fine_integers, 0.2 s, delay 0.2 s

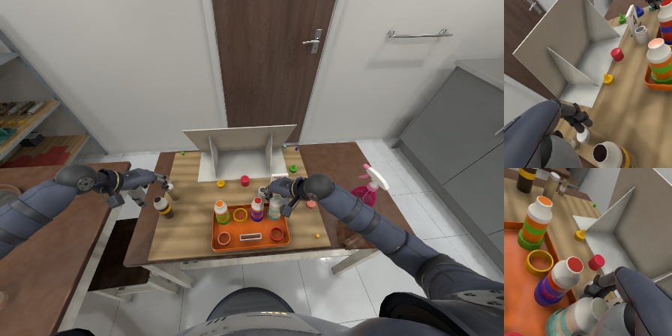R 444 -123 108, -2 1 -100, 79 61 -1, 37, tips 16 19 124, 24 72 126, 6 72 125, -10 43 56, -22 42 51. L 481 295 161, -1 1 -100, -76 65 1, 66, tips 15 -7 124, 24 -87 125, 6 -87 125, -10 -40 66, -22 -39 59. Base. Camera 127 -7 701, 63 -6 -77, -9 -100 0
44367,-12311,10818,-13773,-27961,-53,3749,1576,1948,12398,2412,7233,12563,646,7162,12543,-1008,4328,5580,-2184,4156,5070,48120,29517,16098,13215,-28472,-146,6567,1497,-660,12435,2353,-8730,12547,606,-8723,12549,-972,-4028,6587,-2153,-3904,5941,0,0,0

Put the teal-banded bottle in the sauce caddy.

44292,-12287,10154,-13775,-27957,-54,2269,1675,4148,11898,2258,6089,12327,606,6111,12234,-1020,4355,5561,-2145,4156,5070,48104,29530,16103,13214,-28472,-142,6577,1501,-710,12432,2351,-8751,12546,605,-8744,12552,-977,-4020,6539,-2136,-3906,5953,-18,-1,-2
